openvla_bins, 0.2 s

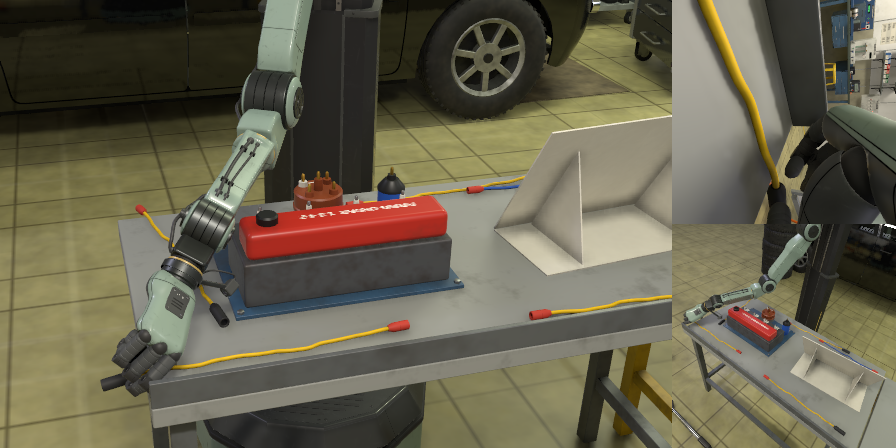R -317 231 1373, -69 70 18, 23 45 -86, 17, tips 22 31 129, 23 82 131, 8 52 89, -13 48 79. Base. Camera 843, 2 -89 -46

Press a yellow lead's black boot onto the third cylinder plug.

123 135 130 127 121 126 38 128 128 128 128 128 128 128 128 128 128 128 128 128 128 128
